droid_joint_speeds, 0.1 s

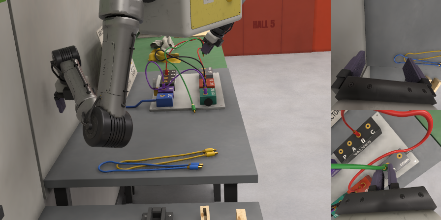R joints 68 82 -117 71 157 -16 -68, 418 -690 166, 57 5 -82, 9 -100 0, 13. L joints -11 23 -10 134 31 -104 -31, 307 223 188, 13 -20 -97, -86 -51 -1, 94. Torso joints 545. Base. Camera -772 1081 665, 60 -72 -35, -78 -62 -6

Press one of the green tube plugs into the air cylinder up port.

[-0.95, -0.26, 0.83, -0.39, 0.46, -0.05, -0.52, 1.00, 0.01, 0.00, 0.00, 0.00, 0.00, 0.00, 0.00, 0.00, -0.001, 0.000, 0.000, 0.00]
